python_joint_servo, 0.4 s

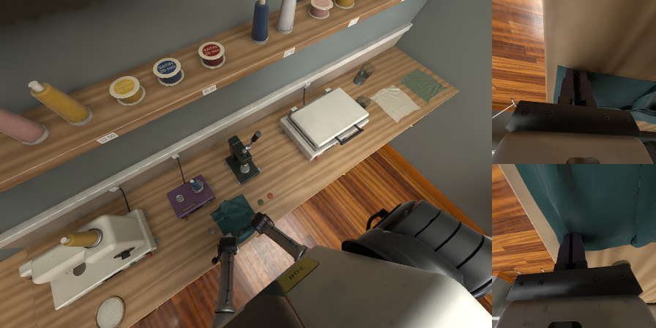R joints -22 -7 -14 80 -13 -61 -73, 188 -98 33, 0 0 -100, 100 0 0, 3. L joints -17 1 -30 79 -8 -63 -57, 186 74 34, -1 0 -100, 100 1 -1, 7. Torso joints 769. Base. Head -34 69. Camera 206 -31 1012, 30 -20 -93, -56 -83 0
right.servo_j([-0.377, -0.117, -0.243, 1.400, -0.226, -1.067, -1.274])
right.gripper.move(0.003)
left.servo_j([-0.298, 0.025, -0.519, 1.372, -0.133, -1.107, -0.997])
left.gripper.move(0.007)
torso.move(0.769)
base.move(0.000, 0.000, 0.000)
head.move(-0.595, 1.200)

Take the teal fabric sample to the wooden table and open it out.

right.servo_j([-0.398, -0.112, -0.249, 1.453, -0.225, -1.081, -1.277])
right.gripper.move(0.005)
left.servo_j([-0.318, 0.034, -0.524, 1.428, -0.152, -1.123, -0.988])
left.gripper.move(0.005)
